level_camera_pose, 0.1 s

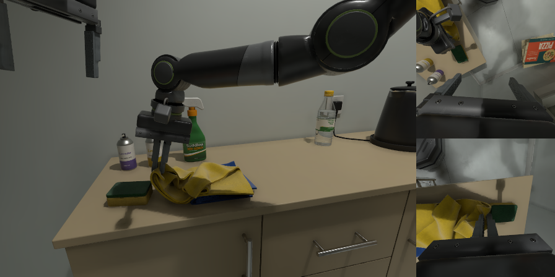R -122 193 431, -25 97 1, -95 -24 -17, 6. L -226 -25 323, -15 99 -4, -37 -9 -92, 110. Camera 286, -1 29 96, 100 4 0
R469548358475597501405476483006 L443494331485599496463491408110

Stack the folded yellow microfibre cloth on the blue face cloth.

R474547358488599507402489483006 L444494331
